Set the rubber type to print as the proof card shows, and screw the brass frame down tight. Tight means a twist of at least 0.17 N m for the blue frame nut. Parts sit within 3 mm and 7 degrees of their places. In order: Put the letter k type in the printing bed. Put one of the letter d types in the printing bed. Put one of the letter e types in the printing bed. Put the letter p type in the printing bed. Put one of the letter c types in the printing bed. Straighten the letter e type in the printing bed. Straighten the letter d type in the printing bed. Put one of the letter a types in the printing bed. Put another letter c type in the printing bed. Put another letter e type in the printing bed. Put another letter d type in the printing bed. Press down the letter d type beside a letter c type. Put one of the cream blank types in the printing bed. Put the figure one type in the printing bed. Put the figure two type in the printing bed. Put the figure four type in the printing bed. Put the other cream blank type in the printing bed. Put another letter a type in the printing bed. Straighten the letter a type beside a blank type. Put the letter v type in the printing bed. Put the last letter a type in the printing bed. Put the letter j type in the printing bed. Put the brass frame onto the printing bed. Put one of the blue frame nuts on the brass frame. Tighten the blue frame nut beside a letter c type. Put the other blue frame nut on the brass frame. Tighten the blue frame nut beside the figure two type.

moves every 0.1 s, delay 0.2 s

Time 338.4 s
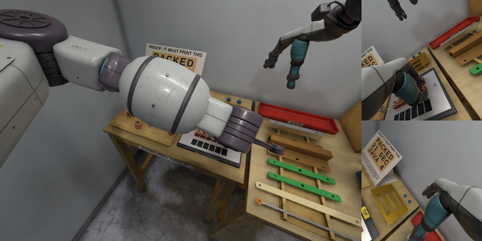C546 R585559365500600500495500600119t521486652i530630654m506630654e657563269 L545610330501600509467509406004t522459653i524425655m509444578e426527327 E497546

hold
hold
hold
hold
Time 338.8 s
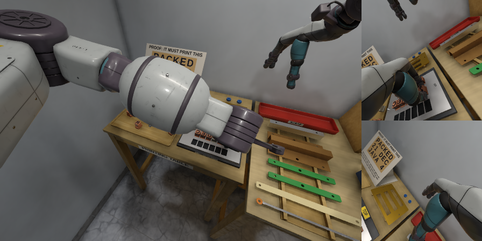C546 R585559365500600500495500600119t521486652i530630654m506630654e657563269 L545610330501600509467509406005t522459653i524425655m509444578e426527327 E497546

L499500500499500501500
hold
L500501501498500500500
hold
hold
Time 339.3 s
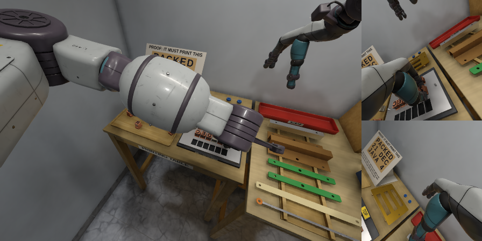C546 R585559365500600500495500600119t521486652i530630654m506630654e657563269 L544610330501600508467508406005t522459653i524425655m509444578e426527327 E497546

L500500500499500501500
hold
L500501500
hold
